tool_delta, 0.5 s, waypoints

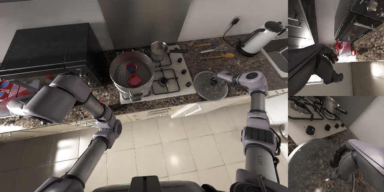R 526 652 357, 0 100 0, -46 0 89, 57, tips 15 10 124, 24 82 125, 5 82 125, -14 83 121, -35 78 109. L -391 368 63, -53 74 -41, 72 13 -68, 42, tips 16 -18 124, 23 -75 125, 5 -76 125, -11 -40 66, -27 -37 60. Base. Camera 699, 0 93 36, 100 0 0

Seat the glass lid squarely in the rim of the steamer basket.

R500500500500500500485t500507500i500491500m500490500r500491500l502490500 L500500500500500500501t499500500i500501500r500500500l500499500 B500500500
